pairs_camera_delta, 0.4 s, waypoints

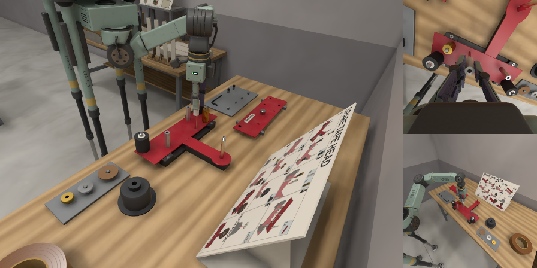R -15 -104 765, -5 79 61, -23 59 -78, 17. Base. Camera 522, 5 -79 -61

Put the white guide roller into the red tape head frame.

position x=-1 y=+8 z=+6 rotation rx=+0.0 ry=+0.0 rz=+0.0 grip=-9
